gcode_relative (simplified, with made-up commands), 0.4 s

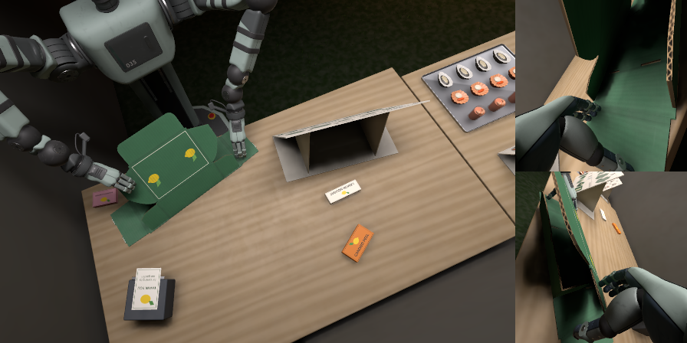R 417 -261 913, 0 1 -100, 79 61 1, 65, tips 13 0 105, 18 78 105, 3 78 105, -10 79 102. L 455 135 792, 4 -1 -100, -89 46 -4, 81, tips 13 11 103, 18 -89 104, 3 -90 105, -11 -90 102. Base. Camera 928 -10 1732, -33 15 -93, 54 84 -6

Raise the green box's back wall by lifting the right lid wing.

T1 G91 G1 X4.8 Y0.3 Z4.7 A0.0 B0.0 C0.0 S65.1
T2 G91 G1 X0.0 Y0.0 Z0.0 A0.0 B0.0 C0.0 S72.7
T2 M100 (thumb) 0.0 0.6 0.2
T2 M100 (middle) 0.0 1.3 0.8
